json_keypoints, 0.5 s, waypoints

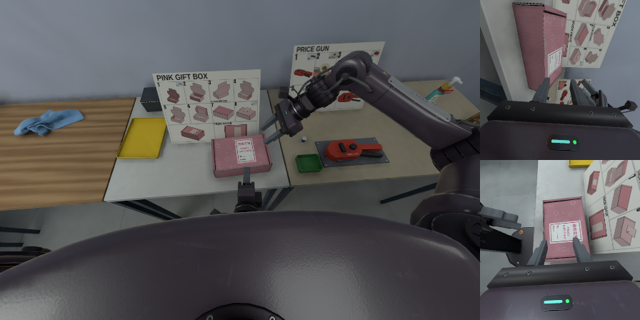R 459 -125 194, -4 63 -77, 100 5 -1, 50. L 328 -47 143, 93 -12 -34, 34 1 94, 40. Base. Camera 118 -7 649, 47 -4 -88, -8 -100 0
{"right": {"points": [464.0, -201.2, 286.9, 424.0, -127.0, 194.6, 494.2, -123.3, 193.9]}, "left": {"points": [215.7, -32.3, 183.7, 337.9, -46.6, 171.7, 317.6, -47.4, 115.2]}, "base": [0.0, 0.0, 0.000]}

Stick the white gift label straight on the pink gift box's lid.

{"right": {"points": [465.1, -210.9, 300.4, 424.6, -136.7, 208.2, 494.9, -132.8, 207.4]}, "left": {"points": [215.6, -32.5, 183.7, 337.9, -46.6, 171.6, 317.5, -47.4, 115.1]}, "base": [0.1, 0.1, 0.000]}
